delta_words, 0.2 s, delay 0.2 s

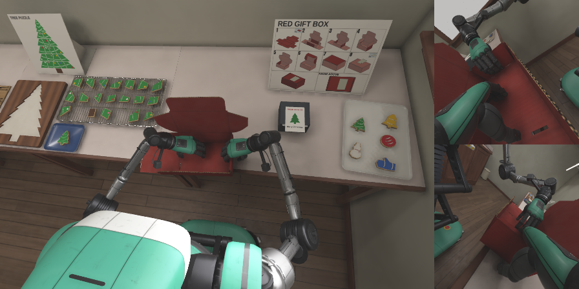R -46 943 315, -19 98 0, -98 -18 -3, 31, tips 15 24 124, 21 69 125, 4 70 125, -12 71 121, -28 73 109. L -225 947 340, 1 100 1, -100 1 0, 78, tips 15 -1 125, 21 -95 125, 4 -93 125, -12 -95 122, -28 -96 107. Base. Camera 1764, -11 92 38, 99 12 0

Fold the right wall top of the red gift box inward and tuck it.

R right 2 up 1 away 2 cw 1 tipright 3 close 1t500500500i500497500m500500500r500500500l500500500 L left 3 down 17 tipnear 1 tipleft 1 close 15t499490500i500501500m500508501r500500500l500499499 B500500500
